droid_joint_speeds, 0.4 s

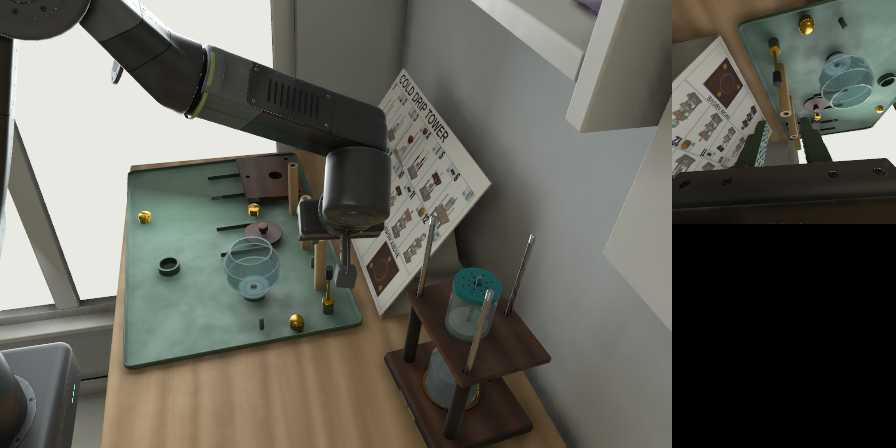R joints -6 38 79 41 65 -98, 570 139 186, 1 60 -80, -100 7 4, 36. Torso joints 511. Base. Camera 416 -498 734, 19 76 -62, 97 -22 3

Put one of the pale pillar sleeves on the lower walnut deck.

[-0.10, 0.13, 0.04, 0.19, -0.16, -0.25, 0.67, 0.000, 0.000, 0.000, 0.000]
